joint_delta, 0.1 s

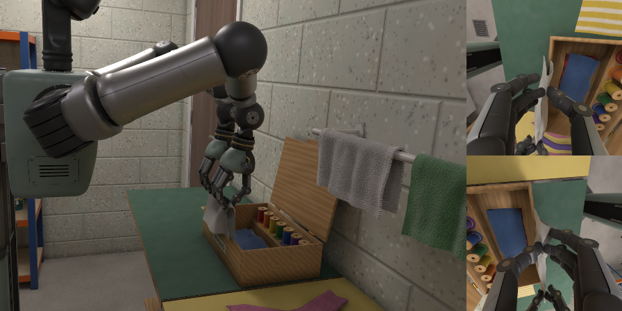R joints 119 23 -114 106 -69 32 -7, 469 -81 195, -16 6 -99, -99 2 16, 0, tips 0 -10 145, 23 17 146, 0 5 139, -23 16 146. L joints 120 21 -117 103 -67 32 -11, 482 81 187, -15 -5 -99, 99 -3 -15, 0, tips 0 11 145, 23 -16 147, 0 -5 142, -23 -17 147. Torso joints 725. Base. Camera 104 -1037 527, 35 91 -20, 94 -35 6

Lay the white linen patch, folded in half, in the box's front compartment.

R498492493477498503482500t500504498i500500500m500494497r500501500 L498494494481499503486501t500495497i500500500m500507497r500501500 B500500500
